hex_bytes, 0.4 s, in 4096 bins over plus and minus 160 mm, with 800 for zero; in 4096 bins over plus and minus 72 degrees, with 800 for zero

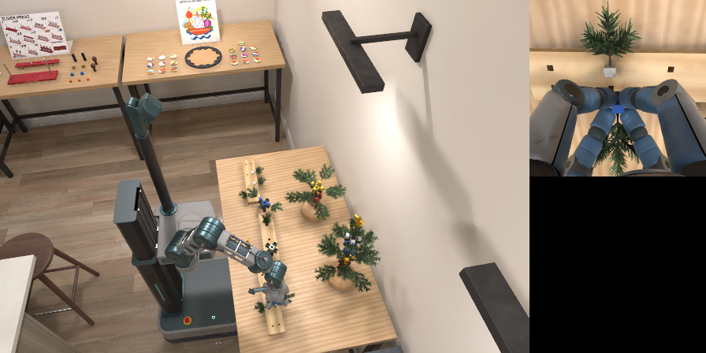R 30 1588 622, 0 100 0, 55 0 83, 13, tips 0 -15 157, 15 0 157, 0 17 158, -17 0 158. Base. Camera 1665, -1 77 63, 100 1 0

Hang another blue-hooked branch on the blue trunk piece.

AA8B865F180580273AFFF8008227ED7D68007E47F37E67E781A8007E7800800800
